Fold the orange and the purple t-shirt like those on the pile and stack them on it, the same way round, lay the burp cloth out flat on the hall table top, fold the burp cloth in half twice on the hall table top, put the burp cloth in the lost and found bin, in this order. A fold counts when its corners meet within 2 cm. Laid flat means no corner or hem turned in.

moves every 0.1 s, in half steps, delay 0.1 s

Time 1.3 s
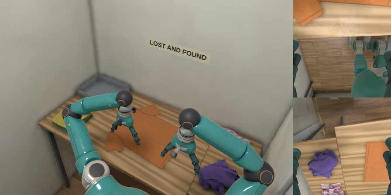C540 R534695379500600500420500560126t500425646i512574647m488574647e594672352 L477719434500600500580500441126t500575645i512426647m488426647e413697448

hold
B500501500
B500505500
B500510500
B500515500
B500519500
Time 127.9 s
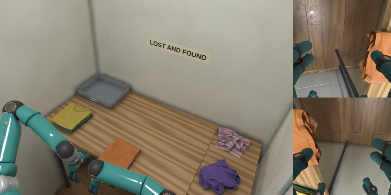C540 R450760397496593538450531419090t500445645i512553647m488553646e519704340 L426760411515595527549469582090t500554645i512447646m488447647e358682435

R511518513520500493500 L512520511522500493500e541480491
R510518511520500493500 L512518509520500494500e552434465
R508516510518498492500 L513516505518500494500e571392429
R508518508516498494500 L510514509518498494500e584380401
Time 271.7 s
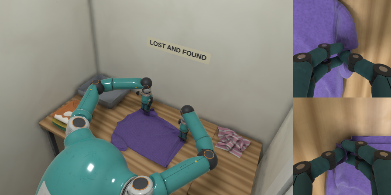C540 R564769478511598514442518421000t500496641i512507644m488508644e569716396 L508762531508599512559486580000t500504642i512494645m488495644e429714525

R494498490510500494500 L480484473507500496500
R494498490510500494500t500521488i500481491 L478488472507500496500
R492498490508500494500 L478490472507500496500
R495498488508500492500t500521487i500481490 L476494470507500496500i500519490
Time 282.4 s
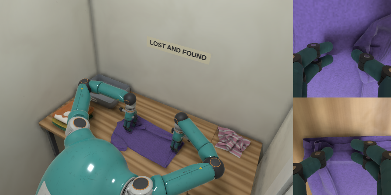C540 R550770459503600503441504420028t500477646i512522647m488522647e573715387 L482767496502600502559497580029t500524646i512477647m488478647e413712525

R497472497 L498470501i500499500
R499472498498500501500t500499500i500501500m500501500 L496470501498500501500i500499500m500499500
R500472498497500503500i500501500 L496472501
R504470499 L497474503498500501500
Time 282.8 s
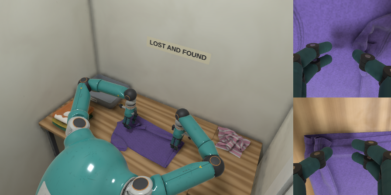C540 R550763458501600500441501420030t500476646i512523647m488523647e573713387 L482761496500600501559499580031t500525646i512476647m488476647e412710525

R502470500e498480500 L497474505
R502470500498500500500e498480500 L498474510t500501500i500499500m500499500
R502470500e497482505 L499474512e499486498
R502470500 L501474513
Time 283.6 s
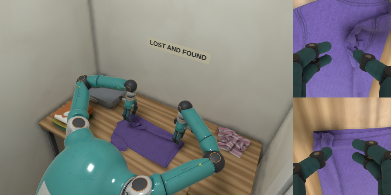C540 R551751458500600499441500420030t500476646i512523647m488523647e572706388 L482750501499600499559501580033t500526646i512475647m488476647e412706524

R504476501 L504480517
R504480501 L503484515
R502486500 L502488511
R502490500 L502492509
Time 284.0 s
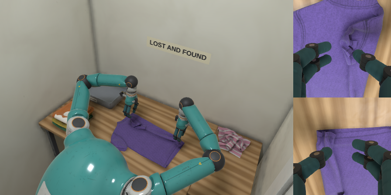C540 R552746458500600499441500420030t500476646i512523647m488523647e571704388 L482746504499600499559501580033t500526646i512475647m488476647e412705524

hold
hold
L500500500
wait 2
R500502500502500499500 L504502499500496500500
R498506501504500499500t500501500i500499500m500499500 L509504496500490500500
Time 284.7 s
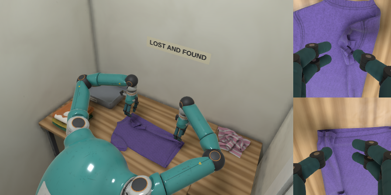C540 R552746458500600499441500419030t500476646i512523647m488523647e571704388 L482745505499600499559501580033t500526646i512475647m488476647e412705524

R498514501505500497500 L514508495500484500500
R495520503508500494500 L518512494500480500500
R495524505510500494500t500501500i500499500m500499500 L522516493500476500500
R496526507510500494500 L522520493500474500500t500499500i500501500m500501500
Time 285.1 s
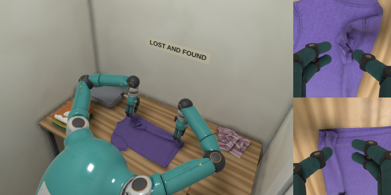C540 R551748458503600504441505420029t500477646i512522647m488522647e572705387 L485747504499600499550501586033t500526646i512475647m488476647e415705525

R496528507510500492500t500505499i500497499m500497499 L520524494500472500500
R497530505510500492500t500501500i500499500m500499500 L518526494500472500500
R499530504512500493500t500504499i500497499m500497499e505506487 L518524494500472500500
R501532502512500493500t500501500i500498500m500498500 L515524495500472500500i500501500
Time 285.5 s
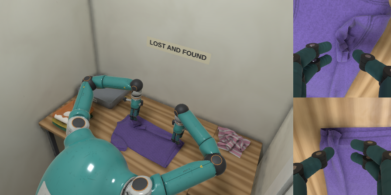C540 R551755460509599511441514420024t500480645i512521646m488521646e573708385 L490752503499600499531501595032t500525646i512476647m488476647e420707525

R502532500510500492500t500504499 L513528499500472500500
R500536502510500492500t500499501 L510530500500474500500
R501538504 L508534500500480500500
R503540505502500499500 L505538497500488500500
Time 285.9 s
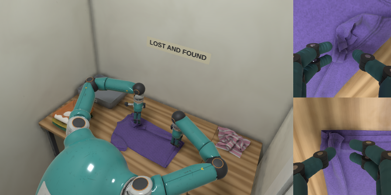C540 R551763461515597520443525422021t500481645i512519646m488519646e575712382 L493759502499600499509501600031t500525646i512477647m488476647e422711525

R505534505t500499500 L503534497502494499500
R503528505 L500530498500496498500
R501520504 L500522498500496500500
R501516502 L500516500
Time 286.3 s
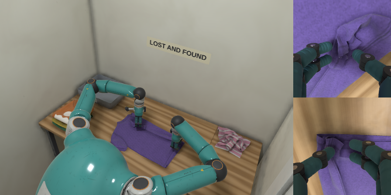C540 R552770462515597520443525422022t500480646i512519646m488519646e575715383 L494766502500600499503501600031t500525646i512477647m488476647e423714525

L500510500e500498500
Le498492500
hold
hold
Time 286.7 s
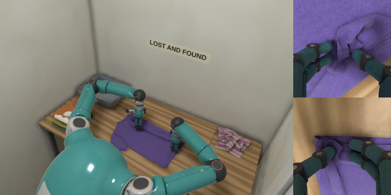C540 R552771462515597520443525422022t500480646i512519646m488519646e575716383 L494768502499600500503501600031t500525646i512477647m488476647e423713525

hold
hold
Rt500502500i500498501m500498501 Lt500496500i500503500m500504500
R500500502t500506498i500497499m500497499 Lt500493498i500505499m500505499
Rt500502500i500498500m500498500 L500498500t500497500i500502500m500503500
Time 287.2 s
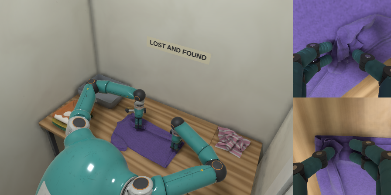C540 R552771462515597520443525422020t500481646i512518647m488518647e575716383 L494768502499600500503501600027t500523646i512478647m488478647e423713525

Lm500501500
hold
Rt500502500i500498500m500498500 Lt500498500i500503500m500503500
R502500500t500505498i500497499m500497499 Lt500494498i500504499m500505499
Rt500502500i500498500m500498500 Lt500498500i500503500m500502500
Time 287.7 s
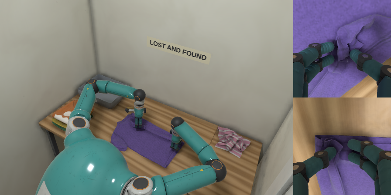C540 R552771463515597520443525422016t500483645i512516646m488516646e575716383 L494768502499600500503501600021t500520645i512481646m488481647e423713525

Rt500505498i500496499m500496499 Lt500494498i500504499m500505499
Rt500501501i500498501m500498501 Lt500499501i500502501m500503501
R500500502t500504499i500497499m500497499 Lt500496499i500503499m500503499
R500502502t500511496i500492497m500492497 L500498500t500488495i500510496m500510496
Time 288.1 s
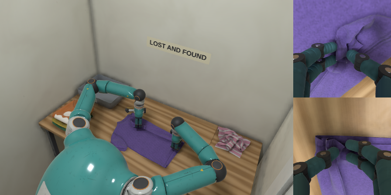C540 R552771463515597520443525422009t500487645i512513646m488513646e575716383 L494768502499600500503500600013t500515645i512485646m488486647e423713525

Rt500502499i500497499m500498499 Lt500480490i500516493m500516493
Rt500505498i500495499m500495499 Lt500487494i500511496m500511496
Rt500495503i500502502m500502502 Lt500491496i500508498m500508497
Rt500499501i500501501m500501501 Lt500487494i500511496m500511495
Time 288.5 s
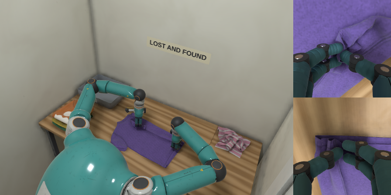C540 R552772463515597520443525422000t500493643i512508645m488508645e575716383 L494767502499600500503500600000t500505641i512493643m488493644e423713525

R501500502t500497503i500501502m500501502 L500500498t500484491i500514494m500514494
Rt500502502i500497501m500497501 L500498498t500481489i500516492m500517492
R502498500 L500498500t500481488i500516492
R502498500t500505500i500495500m500495500 Lt500480488i500516492m500517492
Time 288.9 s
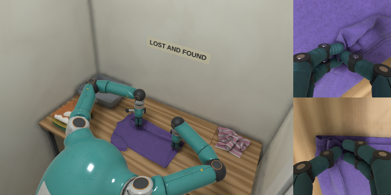C540 R552772463515597520443525422000t500492646i512507647m488507647e574716383 L494767502499600500503500600000t500504641i512494643m488494644e423713525

Rt500506500i500495500m500495500 Lm500517491
Rt500506500i500495500m500495500 Li500517492
Rt500503499i500497499m500498499 Lm500518491
Rt500513493i500489495m500489495
Rt500524485i500480490m500481490 Li500517491
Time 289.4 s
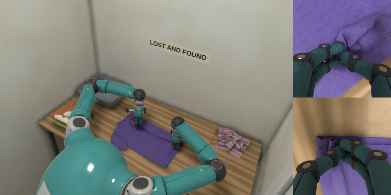C540 R553771463515597520443525422000t500496646i512504647m488504647e574716383 L494767502499600500503500600000t500504641i512495644m488495644e423713525

Rt500531478i500474485m500475485 Lt500480487
Rt500529480m500476486
Ri500478486
Rt500522484m500481489
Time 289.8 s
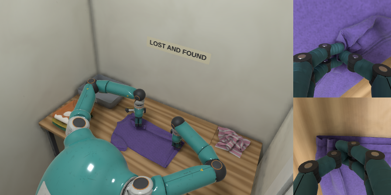C540 R552771463515597520443525422000t500504642i512497644m488497644e574716383 L494767502499600500503500600000t500504641i512495644m488495644e423713525

Ri500482489
L500498498500500498500
R498500500 L497494497503502497500
R499498498502500499500 L495490495507506498500
R497496495 L494488490509510496500
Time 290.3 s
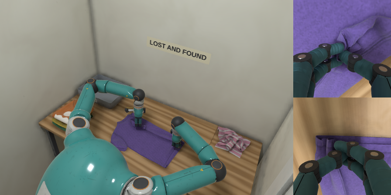C540 R552771463516597521443526422000t500504642i512497644m488497644e575716383 L493766501501600502505498600000t500504641i512495644m488495644e422712525

R498496493502500499500 L493488486512512493500
R498496493505500497500m500482489 L492490482515514489500
R498498493505500497500 L493494478514518491500
R498498493505500497500t500491503i500507503m500507503 L493498476514520493500
